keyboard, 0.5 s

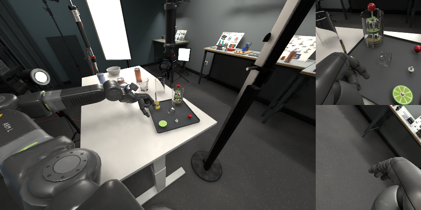R 542 162 -104, 0 100 0, 63 0 77, 96, tips 15 -12 123, 21 106 124, 4 106 125, -13 107 122, -28 104 102. L -53 378 426, 45 87 -21, -44 0 -90, 36, tips 15 -12 125, 15 -82 125, 6 -44 74, -10 -41 66, -21 -39 60. Base. Head 39 36. Camera 462, -3 62 78, 100 4 0

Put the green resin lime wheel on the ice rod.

L> d20 s11 e3
